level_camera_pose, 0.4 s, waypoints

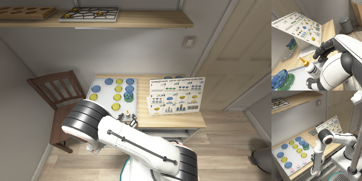R -61 773 381, 17 36 92, 98 0 -18, 65, tips 21 23 177, 34 110 178, 9 110 178, -14 57 94, -30 56 85. Base. Head 0 50. Camera 828, 0 77 64, 100 0 0
R485693345517536592598500482065t500500500i500500500m500500500r500500500l500500500 B500500500 E500500

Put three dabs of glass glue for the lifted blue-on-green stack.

R485694348517537592598500482065m500501500r500501500l501500499
